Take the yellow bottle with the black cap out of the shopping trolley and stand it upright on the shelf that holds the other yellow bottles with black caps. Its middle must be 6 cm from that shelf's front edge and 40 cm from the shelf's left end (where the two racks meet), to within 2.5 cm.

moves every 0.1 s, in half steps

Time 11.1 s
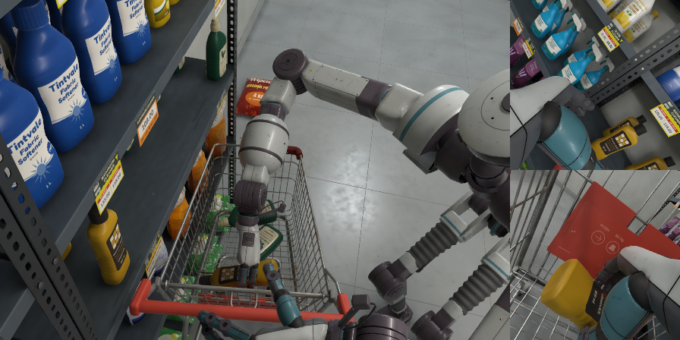C548 R514821436497600493490493401070t522515653i529605654m506607654e546730567 L507693349440516578577486562119t521513652i530370654m506370654e620780324

hold
R502510501t501536493
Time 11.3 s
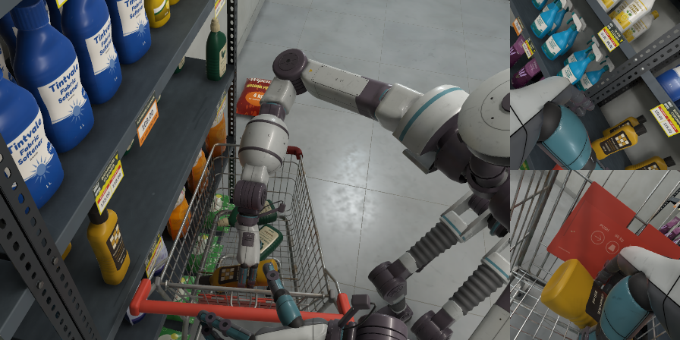C548 R514821436497600493490493401070t522515653i529605654m506607654e546730567 L507693349440516578577486562119t521513652i530370654m506370654e620780324

R502524501
R503542505e496508493
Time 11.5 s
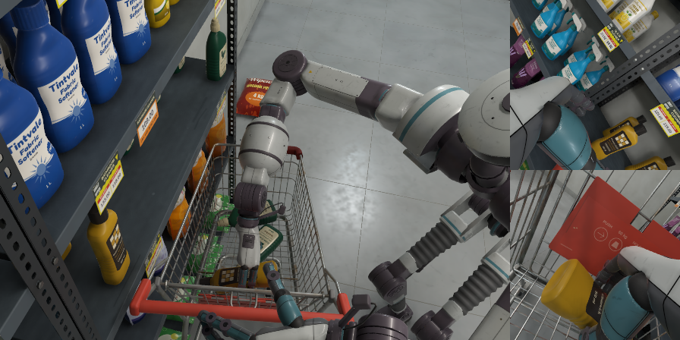C548 R514825436497600493490493401070t521515653i529605654m506607654e546731567 L507693349440516578577486562119t521513652i530370654m506370654e620780324

R505550505e495512491
R515556502e495516491
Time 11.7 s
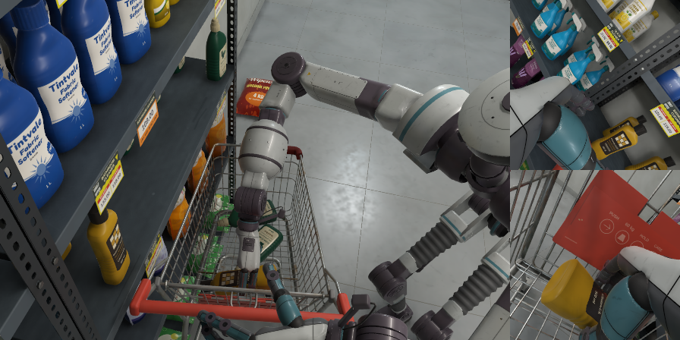C548 R515831436497600493490493401070t521515653i529605654m506607654e546732566 L507693349440516578577486562119t521513652i530370654m506370654e620780324

R523558500
R521556501
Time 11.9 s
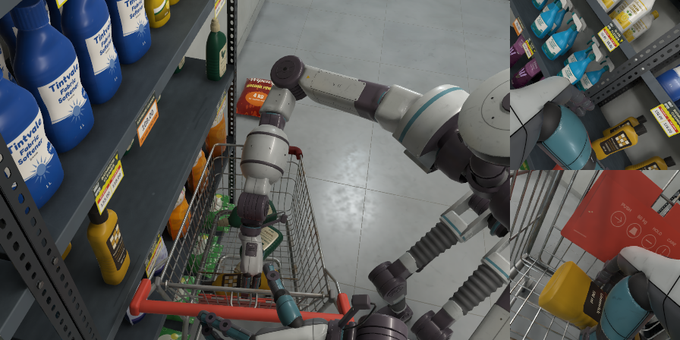C548 R517837436497600493490493401070t520515653i529605654m506607654e545734565 L507693349440516578577486562119t521513652i530370654m506370654e620780324

R515552502
R511544501
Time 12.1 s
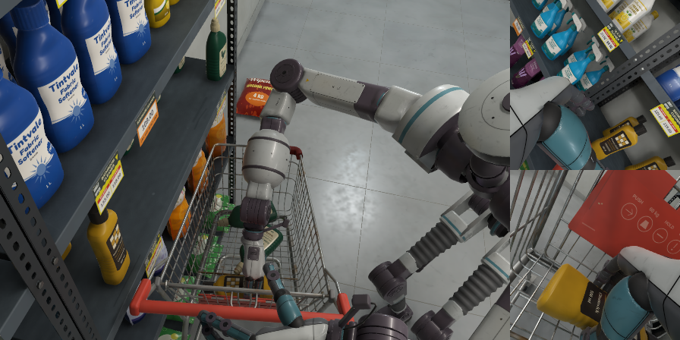C548 R518842437496600493490493401070t520515653i529605654m506607654e545736564 L507693349440516578577486562119t521513652i530370654m506370654e620780324

R506530500
R502514499
